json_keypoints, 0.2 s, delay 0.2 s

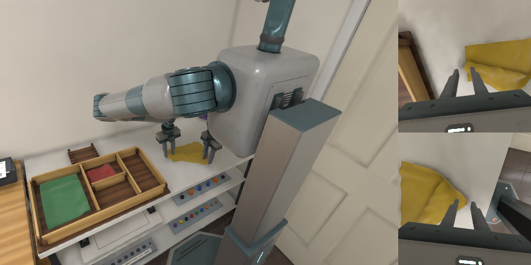R 352 -150 25, 3 0 -100, -100 -4 -3, 37. L 501 16 26, 0 -9 -100, -4 -99 9, 34. Base. Camera -319 550 855, 62 -56 -56, -60 -79 12
{"right": {"points": [349.4, -150.0, 145.1, 380.9, -148.9, 25.9, 324.1, -151.0, 24.4]}, "left": {"points": [501.5, 27.7, 145.3, 500.1, -10.7, 28.4, 502.4, 43.5, 23.3]}, "base": [0.0, 0.0, 0.000]}

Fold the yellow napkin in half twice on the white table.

{"right": {"points": [349.3, -149.0, 132.9, 380.8, -147.7, 13.7, 324.0, -149.9, 12.2]}, "left": {"points": [501.4, 27.5, 133.8, 500.1, -11.0, 16.9, 502.4, 43.2, 11.7]}}
